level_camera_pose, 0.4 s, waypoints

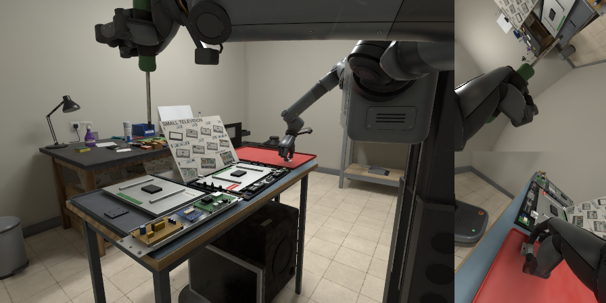R 316 336 1266, 1 100 -4, -72 -2 -70, 9, tips 17 28 107, 25 63 109, 6 44 65, -13 42 58. L -192 -84 397, -99 12 -11, 10 -13 -99, 0, tips 23 -35 94, 25 -44 66, 6 -38 66, -13 -38 60. Base. Camera 370, 0 22 98, 100 1 0
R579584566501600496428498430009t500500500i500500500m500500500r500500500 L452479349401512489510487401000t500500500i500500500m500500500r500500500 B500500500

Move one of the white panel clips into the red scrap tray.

R581588570501600497428499431000t501502499i500496498 L452479349401513488510487401000t500499500i500499498m500501494
